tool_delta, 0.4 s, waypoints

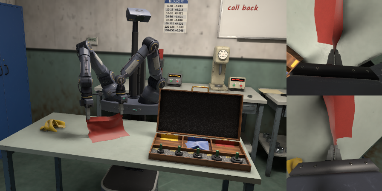R -333 511 1429, 5 99 -10, 50 -12 -86, 2. L -133 510 1544, 6 99 -10, -50 12 86, 2. Base. Camera 636, 1 24 97, 100 -3 0

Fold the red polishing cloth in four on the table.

R499479519494500498498 L499525520505500499498 B500500500
